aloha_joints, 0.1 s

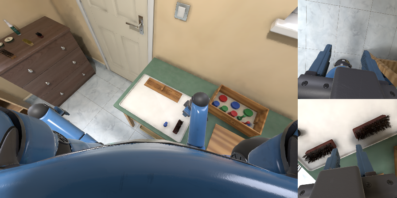R joints 4 -10 129 -1 -113 -50, 367 -240 107, 9 -2 -100, 71 -70 8, 37. L joints 57 1 117 0 -101 0, 299 559 116, 16 25 -95, 84 -54 0, 66. Torso joints 671. Base. Camera 93 2 817, 46 1 -89, 3 -100 0
[1.003, 0.017, 2.044, -0.002, -1.759, -0.007, 0.70, 0.072, -0.182, 2.248, -0.019, -1.977, -0.869, 0.40, 0.671, 0.000, 0.000, 0.000]

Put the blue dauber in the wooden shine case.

[1.003, 0.017, 2.044, -0.002, -1.759, -0.007, 0.70, -0.127, -0.235, 2.275, -0.006, -1.980, -0.672, 0.40, 0.671, 0.000, 0.000, 0.000]
